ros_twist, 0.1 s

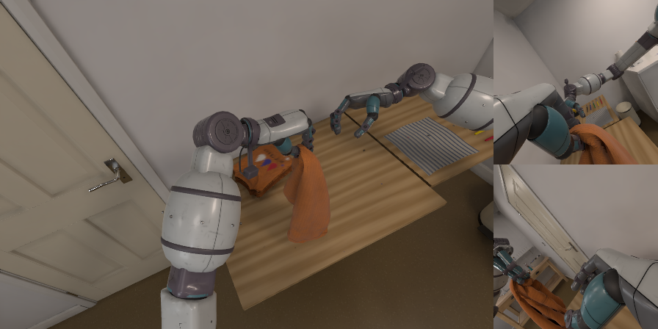R 725 34 1166, -57 74 -34, 80 60 -2, 39, tips 22 29 153, 30 87 154, 6 90 154. L 657 218 1245, 7 -42 -91, -14 89 -42, 0, tips 24 -43 154, 30 -63 155, 11 -60 154. Base. Camera 264 429 1734, 64 -9 -77, -32 -93 -16

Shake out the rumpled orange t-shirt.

right_twist: {linear: {x: -0.019, y: 0.091, z: -0.009}, angular: {x: 0.10, y: 0.12, z: 0.50}}
right_gripper: {position: 0.043}
right_thumb: {thumb_x: 0.000, thumb_y: 0.000, thumb_z: 0.000}
right_index: {index_x: 0.000, index_y: 0.000, index_z: 0.000}
right_middle: {middle_x: 0.000, middle_y: 0.000, middle_z: 0.000}
left_twist: {linear: {x: -0.039, y: -0.028, z: -0.005}, angular: {x: -0.05, y: -0.02, z: -0.37}}
left_gripper: {position: 0.000}
left_thumb: {thumb_x: 0.000, thumb_y: 0.000, thumb_z: 0.000}
left_index: {index_x: 0.000, index_y: 0.000, index_z: 0.000}
left_middle: {middle_x: 0.000, middle_y: 0.000, middle_z: 0.000}
cmd_vel: {linear: {x: 0.000, y: 0.000}, angular: {z: 0.00}}
